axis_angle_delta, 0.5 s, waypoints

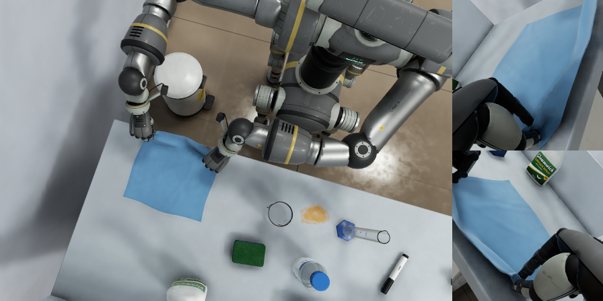R 553 -510 53, 4 1 -100, 95 32 4, 0, tips 13 31 104, 14 43 105, 5 38 55, -9 35 49, -18 35 45. L 573 -305 12, 0 0 -100, -85 53 0, 0, tips 12 -31 104, 14 -44 104, 6 -37 55, -8 -33 50, -18 -34 45. Camera 706 -226 1059, -17 -5 -99, -28 96 0

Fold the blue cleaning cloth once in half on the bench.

right position: 0.0 0.0 0.0; gripper: 0.0; thumb: 0.0 0.6 -0.2; index: 0.1 -0.6 -0.2; middle: 0.0 0.0 0.0; ring: 0.0 0.0 0.0; little: 0.0 0.0 0.0
left position: -0.1 0.1 -0.2; rotation: 0.83 0.55 0.15 0.1; thumb: 0.0 -0.4 -0.1; index: 0.0 0.4 0.0; middle: 0.0 -0.1 -0.1; ring: 0.0 -0.3 -0.2; little: 0.0 0.0 -0.1
